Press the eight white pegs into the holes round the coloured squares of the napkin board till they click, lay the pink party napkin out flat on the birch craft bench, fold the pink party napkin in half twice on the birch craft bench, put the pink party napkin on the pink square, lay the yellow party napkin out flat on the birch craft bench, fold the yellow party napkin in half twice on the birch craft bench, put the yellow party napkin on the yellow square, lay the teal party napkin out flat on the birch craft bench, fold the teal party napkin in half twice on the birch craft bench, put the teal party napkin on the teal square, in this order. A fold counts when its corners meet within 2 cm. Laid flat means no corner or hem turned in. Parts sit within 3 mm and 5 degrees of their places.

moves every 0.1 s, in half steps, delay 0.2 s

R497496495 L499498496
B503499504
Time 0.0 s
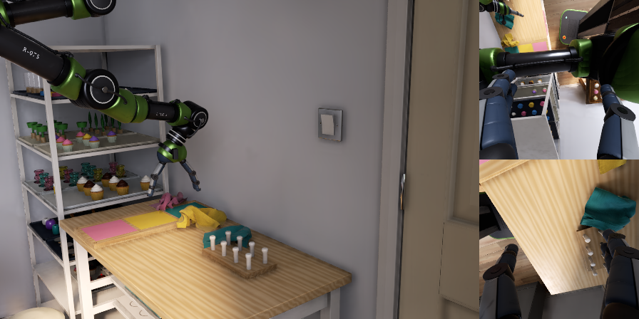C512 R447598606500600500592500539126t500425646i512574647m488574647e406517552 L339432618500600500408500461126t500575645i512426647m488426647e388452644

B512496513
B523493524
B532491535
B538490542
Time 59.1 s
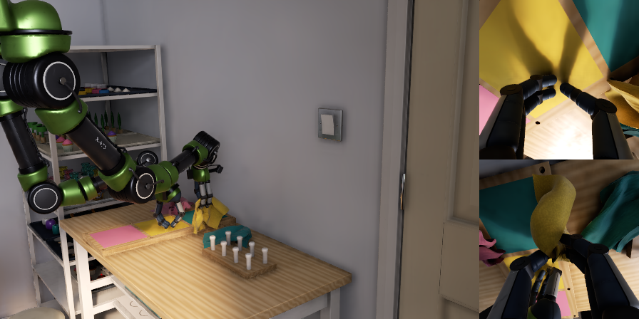C512 R465626653506600504548501412000t500495645i512507646m488506647e425582563 L436643649500600500599500484004t500510641i512488643m488488643e344602609

hold
hold
hold
hold
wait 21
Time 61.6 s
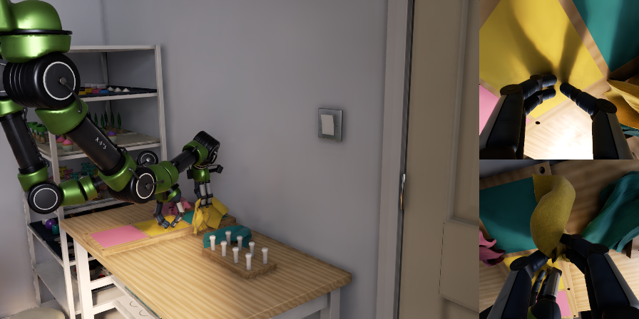C512 R465626653506600504548501412000t500495645i512507646m488506647e425582563 L436643649500600500599500484004t500510641i512488643m488488643e344602609

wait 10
R498490500
R498486500
hold
R496484499
R496484499
R496484499
R496482499
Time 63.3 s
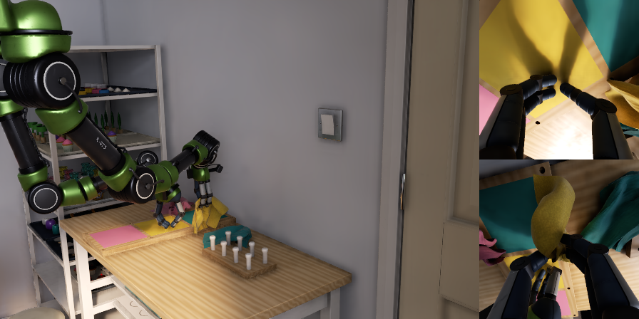C512 R465625653506600504548501412000t500495645i512507646m488506647e425582563 L436643649500600500599500484004t500510641i512488643m488488643e344602609

R496480499
R496480501
R496478501
R496476501
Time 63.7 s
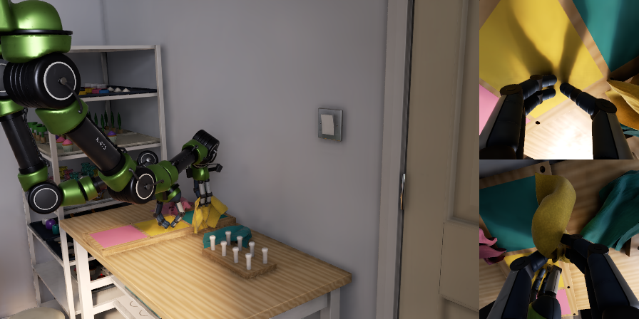C512 R465624652506600504548501412000t500495645i512507646m488505647e425582562 L436643649500600500599500484004t500510641i512488643m488488643e344602609

R496474501
R496474501
R498492498500500500500
R500492500
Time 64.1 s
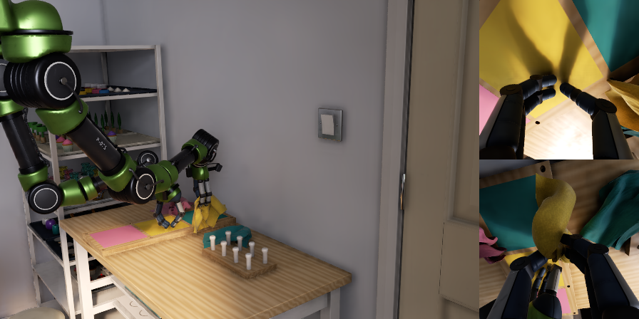C512 R464624652506600504548500412000t500495645i512507646m488505647e425582562 L436643649500600500599500484004t500510641i512488643m488488643e344602609

hold
hold
hold
hold
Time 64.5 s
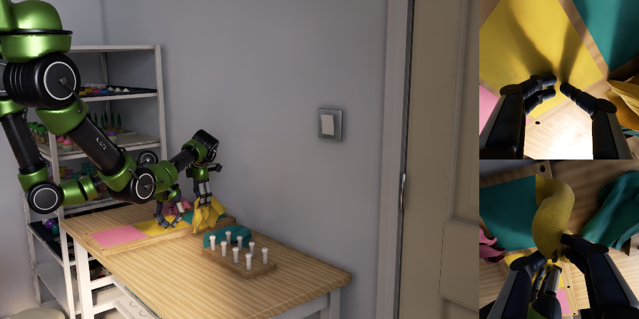C512 R465624652506600503548500412000t500495645i512507646m488505647e425582562 L436643649500600500599500484004t500510641i512488643m488488643e344602609

hold
hold
hold
hold
R498488500
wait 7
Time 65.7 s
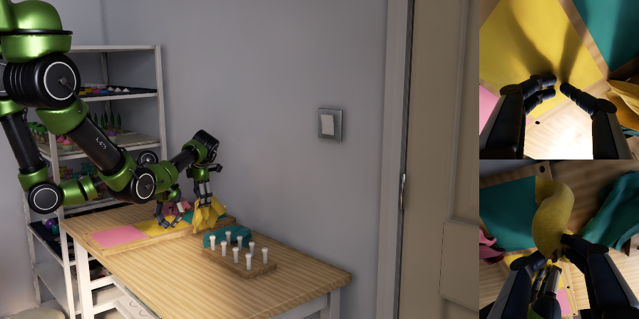C512 R465625652506600503548500412000t500495645i512507646m488505647e425582563 L436643649500600500599500484004t500510641i512488643m488488643e344602609

hold
hold
hold
hold
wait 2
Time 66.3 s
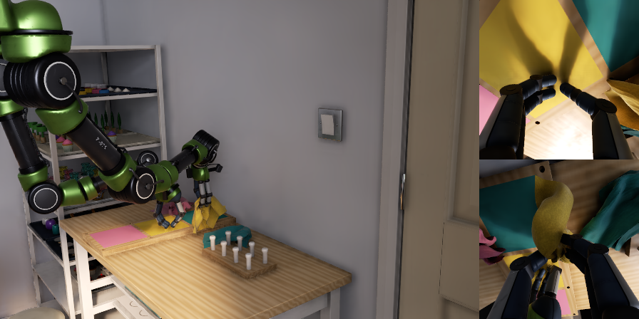C512 R465625652506600503548500412000t500495645i512507646m488505647e425582563 L436643649500600500599500484005t500510641i512488643m488488643e344602609

hold
hold
hold
hold
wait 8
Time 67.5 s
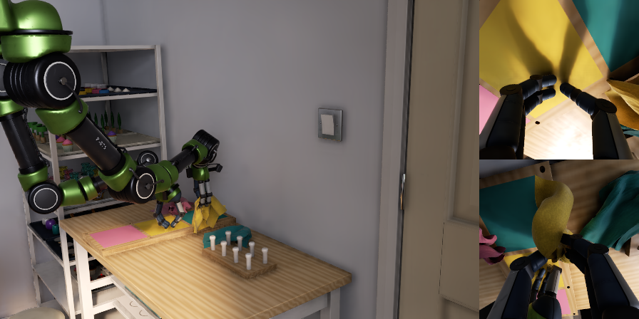C512 R465624652506600503548500412000t500495645i512507646m488505647e425582563 L436643649500600500599500484005t500510641i512488643m488488643e344602609

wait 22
R498486500502500500500 Lt500506503i500500503m500500503
L495532497t500495498i500508499m500508499
L495534497t500485492i500516495m500516495
L495536497t500479488i500520492m500520492
